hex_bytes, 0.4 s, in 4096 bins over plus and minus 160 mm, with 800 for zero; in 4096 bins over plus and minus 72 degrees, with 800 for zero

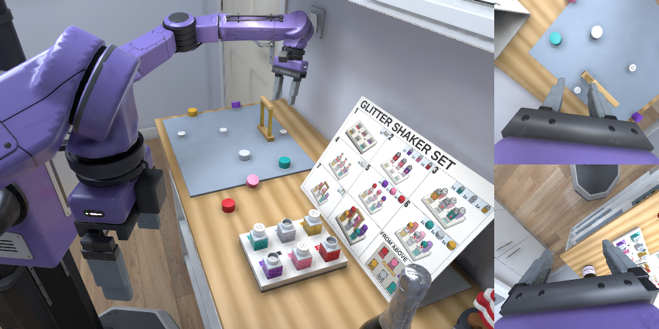R -131 330 279, 0 100 0, 9 0 100, 94. L 117 486 1020, -15 97 -22, -81 0 58, 45. Base. Camera 654, 0 59 81, 100 -1 0

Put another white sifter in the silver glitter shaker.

8008008008008008000005FA870B258247D677085F800800800
